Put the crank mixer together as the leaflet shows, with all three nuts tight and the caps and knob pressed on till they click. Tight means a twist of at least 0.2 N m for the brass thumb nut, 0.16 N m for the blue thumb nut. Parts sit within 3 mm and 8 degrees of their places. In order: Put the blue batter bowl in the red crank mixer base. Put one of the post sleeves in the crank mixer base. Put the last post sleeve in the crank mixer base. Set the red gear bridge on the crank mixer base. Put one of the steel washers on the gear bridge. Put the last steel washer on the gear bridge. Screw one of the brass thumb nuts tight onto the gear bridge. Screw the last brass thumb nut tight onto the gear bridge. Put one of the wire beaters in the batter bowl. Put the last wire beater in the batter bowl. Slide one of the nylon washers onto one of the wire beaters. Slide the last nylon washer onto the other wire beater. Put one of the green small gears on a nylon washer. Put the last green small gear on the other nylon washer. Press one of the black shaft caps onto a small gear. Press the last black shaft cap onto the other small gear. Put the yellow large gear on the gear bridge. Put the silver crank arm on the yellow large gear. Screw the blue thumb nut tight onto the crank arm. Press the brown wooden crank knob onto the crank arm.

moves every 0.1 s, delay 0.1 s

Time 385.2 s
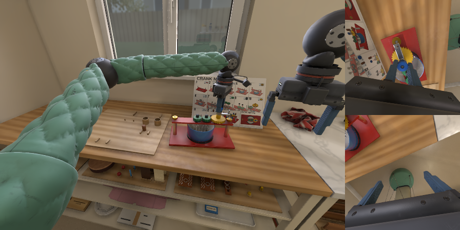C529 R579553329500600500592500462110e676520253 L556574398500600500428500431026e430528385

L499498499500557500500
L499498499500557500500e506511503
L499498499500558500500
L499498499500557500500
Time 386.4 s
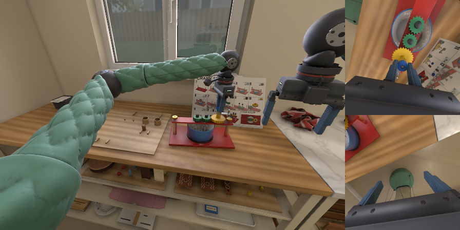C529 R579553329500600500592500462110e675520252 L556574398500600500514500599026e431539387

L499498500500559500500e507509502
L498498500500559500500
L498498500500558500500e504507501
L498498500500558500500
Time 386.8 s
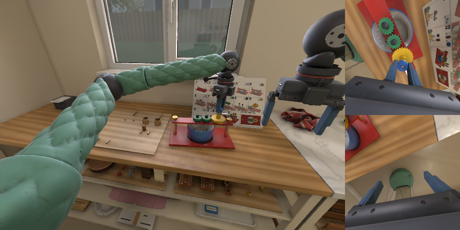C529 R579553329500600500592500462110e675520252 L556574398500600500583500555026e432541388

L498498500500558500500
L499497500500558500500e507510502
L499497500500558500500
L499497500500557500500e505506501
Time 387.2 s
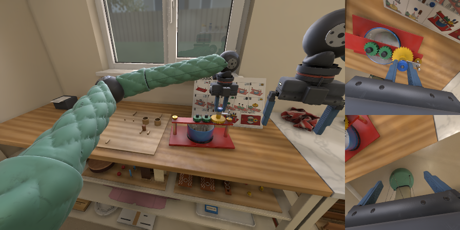C529 R579553329500600500592500462110e676520252 L556575398500600500597500476026e433545388

L499497500500558500500
L499497500500558500500e506506501
L499497500500559500500
L499497500500547500500
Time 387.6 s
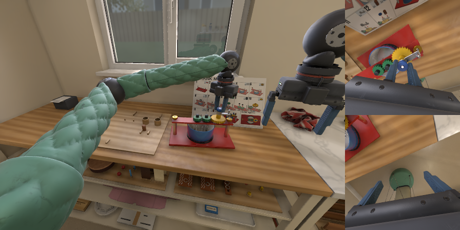C529 R579553329500600500592500462110e676520252 L556574398499600500548500413025e433546388

L499497500500524500500
hold
hold
L499497500501500499514
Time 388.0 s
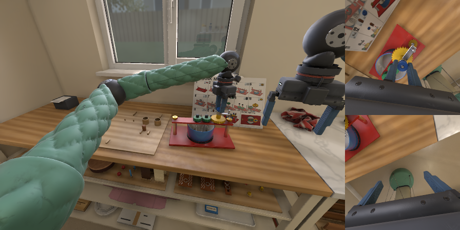C529 R579553329500600500592500462110e676520252 L556574398499600500529500404026e434547389

L499497500500500499508
hold
hold
L498499499501496500500
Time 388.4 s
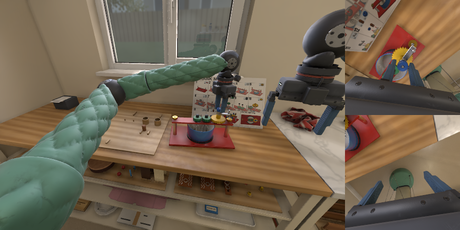C529 R579553329500600500592500462110e676520252 L556574398500600500528500404034e433547389

L498499499501477500500e503498500
L499498499500456500500
L499498499500445500500e503497500
L499499499500441500500
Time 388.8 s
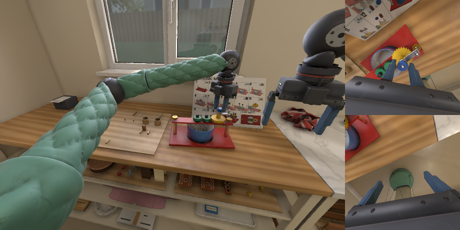C529 R579553329500600500592500462110e676520252 L556574398500600500572500430034e433545388

L498499499500441500500e503497500
L498499499500442500500
L499498500500443500500e503498500
L499498499500441500500
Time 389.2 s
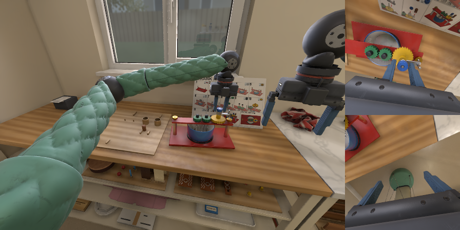C529 R579553329500600500592500462110e676520252 L556574398500600500600500507034e433543388

L499498499501442500500e502494499
L498499499501441500500
L499498500500442499500
L499498500500443499500e502496500
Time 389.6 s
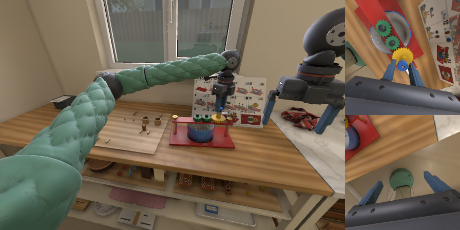C529 R579552329500600500592500462110e675519253 L556573398500600500562500578034e432540388

L499499499500442500500
L498498499500441500500
L499499499500442500500e504498500
L499498500500442500500
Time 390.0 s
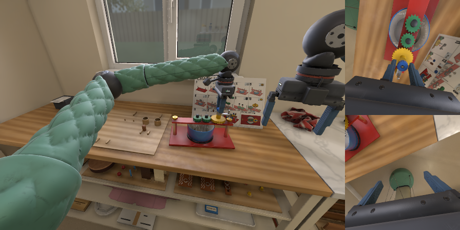C529 R579553329500600500592500462110e676520252 L556574398500600500484500599034e431538387

L499498499500442500500e503493499
L498498499500443500500
L498498499500442500500
L499499499500442499500e503497500
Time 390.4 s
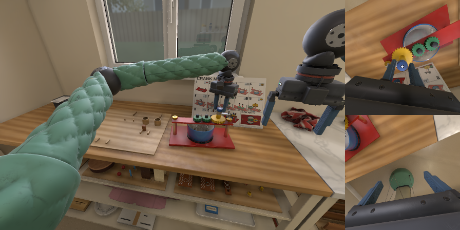C529 R579553329500600500592500462110e676520253 L556574398499600500416499554034e431534387

L499499500501443499500
L499498499501443500500e504493499
L499499499500443500500
L499498499500441499500e502491498
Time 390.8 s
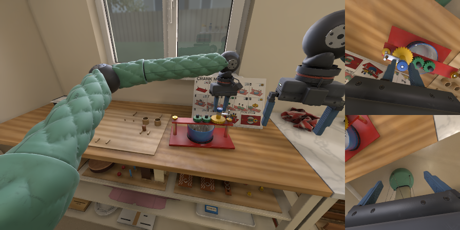C529 R579553329500600500592500462110e676520252 L556574398499600500403500476034e431531386

L498499500500442499500
L498497499500445500500
L499499499500464500500
hold
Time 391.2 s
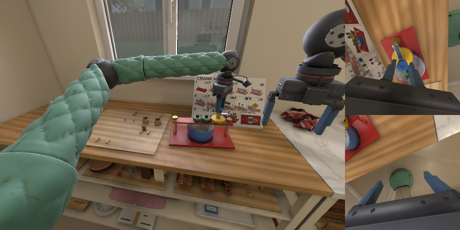C529 R579553329500600500592500462110e676520253 L556574398500600500442500418034e431527385

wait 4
L499498499
hold
hold
L499498500500500500481
hold
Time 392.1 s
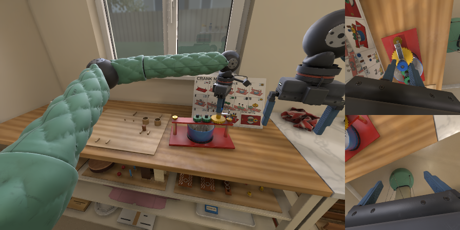C529 R579553329500600500592500462110e676520252 L556574398500600500444500417034e431527385

hold
hold
hold
hold
L499498500500512500500
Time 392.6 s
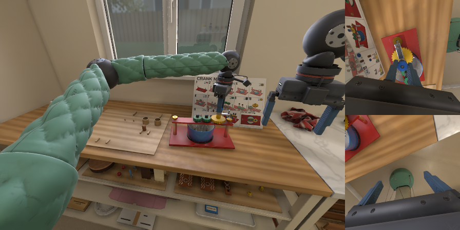C529 R579553329500600500592500462110e676520253 L556574398499600500444500417025e431527385

L499498500500534500500e504507502
L499498500500551500500
L499498500500557500500
L499498500500557500500e504512503
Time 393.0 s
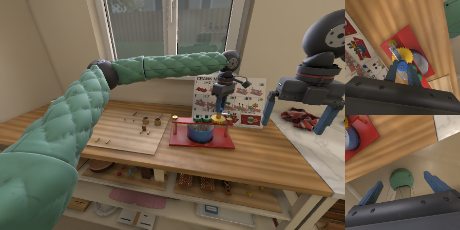C529 R579553329500600500592500462110e676520253 L556574398499600500411500454025e431530386

L499498500500559500500
L499498500500558500500
L499498500500559500500e506513503
L499498500500557500500
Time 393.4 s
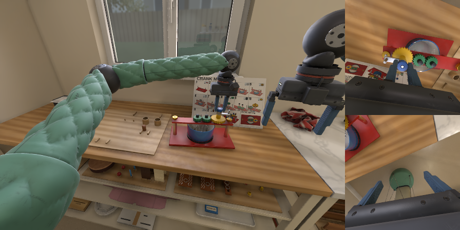C529 R579553329500600500592500462110e676520253 L556574398500600500406500535025e431534387

L499498500500557500500e506512503
L499498500500559500500
L499498500500559500500e506509502
L499498500500558500500
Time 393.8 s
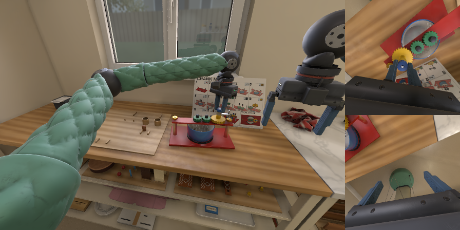C529 R579554329500600500592500462110e676520252 L556574398500600500461500592025e431538387

L499498500500558500500
L499498500500558500500e506510502
L499498500500558500500
L499498500500559500500e507509502
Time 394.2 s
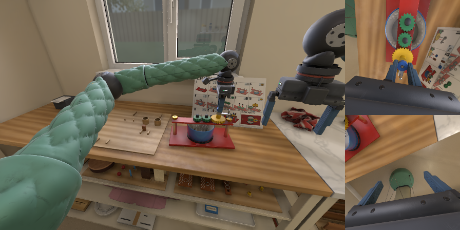C529 R579553329500600500592500462110e676520252 L556574398500600500541500591025e432540388

L499498500500558500500
L499498500500558500500e504507501
L499498500500558500500
L499498499500558500500
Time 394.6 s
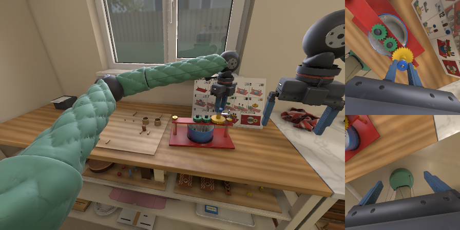C529 R579553329500600500592500462110e676520253 L556574399499600500594501534026e433542388

L499498499500559499500e506511502
L499499499500547500500
L499499499500525500500
L499499499
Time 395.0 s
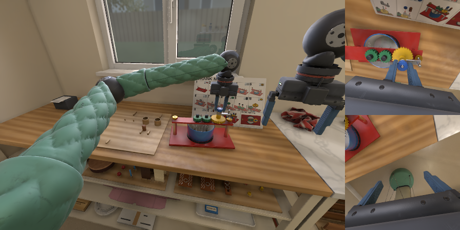C529 R579553329500600500592500462110e676520252 L556574398499600500594501465026e433545388

hold
hold
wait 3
L499499500500510500500
L499499500500517500500e502501500
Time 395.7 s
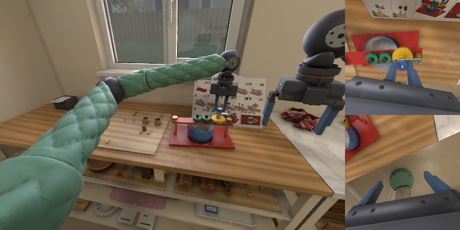C529 R579553329500600500592500462110e676520253 L556574398499600500593501462026e433545388

L499499499500514500500
hold
hold
hold
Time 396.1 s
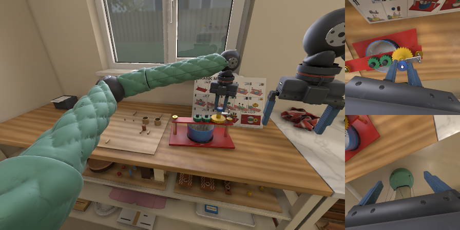C529 R579553329500600500592500462110e676520252 L556574398499600500586501449026e433544388

hold
L499499499500501499515
L499499499500501499509
hold
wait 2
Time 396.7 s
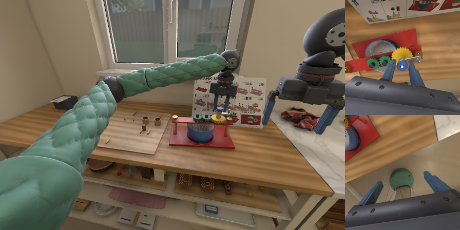C529 R579553329500600500592500462110e675520252 L556574398500600500585500448035e433544388

hold
L498490499
L496482499500499500500e503488499
L490481501500497500500e495478497
L481486502500495500500e485482496
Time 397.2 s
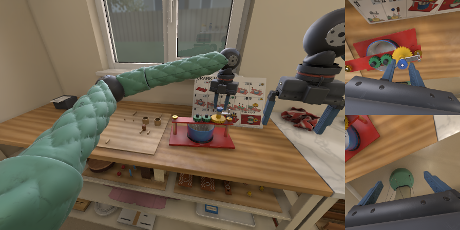C529 R579553329500600500592500462110e675520252 L555570398500600500586500449035e431539387

L468493504500491500500e474494496
L459499506500488500500
L450503508500485500500
L446508508500484500500
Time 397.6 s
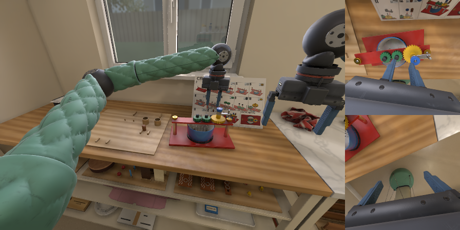C529 R579553329500600500592500462110e675520253 L542568401500600500592500461035e416538385

L444510508500484500500e454511490
L444512508500484500500e452509487
L445513507500484500500
L445514507500483500500
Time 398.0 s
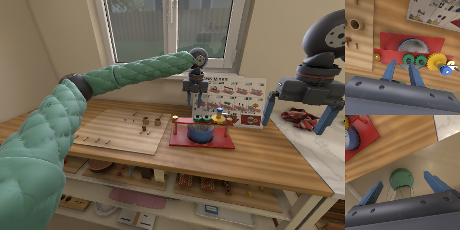C529 R579553329500600500592500462110e676520252 L520573405500600501599500484035e395542380

L446515508500484500500
L446516508499484500500e458511481
L446517508500484501500
L448517507500484501500
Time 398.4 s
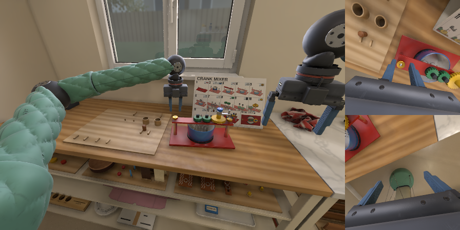C529 R579553329500600500592500462110e676520252 L497580409500600500600500507035e376546371

L449519507500484500500
L448520507500484500500
L449522507500485500500e467510476
L452522506500486500500
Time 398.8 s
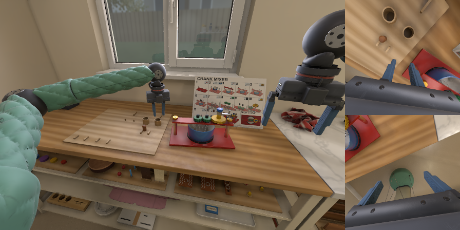C529 R579553329500600500592500462110e676520253 L476589412500600500596500529035e360551361

L459522505500488500500
L468520504500490501500
L480518502500493501500
L489514501
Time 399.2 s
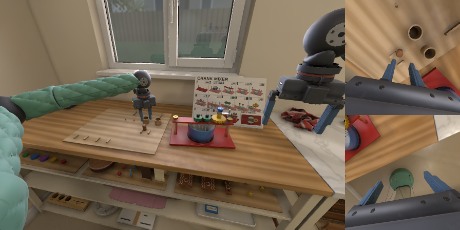C529 R579553329500600500592500462110e677520253 L461598415500600500589500545035e350554353

L496506500500499500500
hold
hold
hold
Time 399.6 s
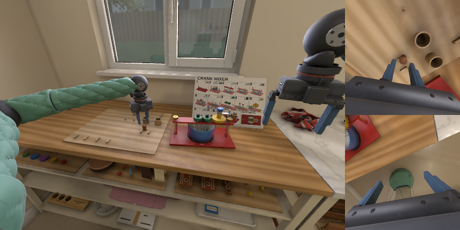C529 R579553329500600500592500462110e677520253 L459601415500600500589500546035e350555352

hold
L501499498
L502499498
L503498498
L502498499
hold
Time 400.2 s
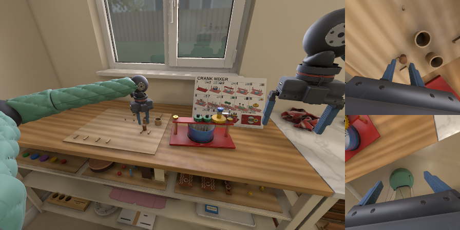C529 R579553329500600500592500462110e676520253 L459601415500600500589500546035e350555353

hold
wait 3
L501505499
L501512500
L500516500
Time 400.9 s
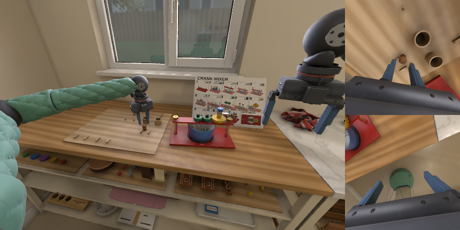C529 R579553329500600500592500462110e676520253 L459603415500600500589500546035e350556353

L500515500
L500512499
L501509499
L501503499501500500500
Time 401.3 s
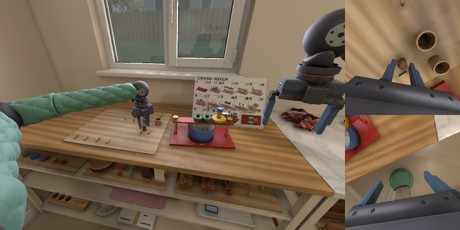C529 R579553329500600500592500462110e677520253 L459609416500600500589500546035e350558353

hold
hold
hold
L500498499500500500479
hold
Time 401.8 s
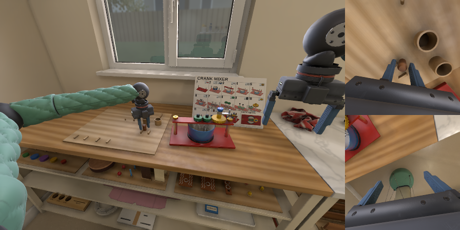C529 R579553329500600500592500462110e676520253 L459610416500600500589500546035e350558353

hold
hold
hold
hold
L501495499e504498504
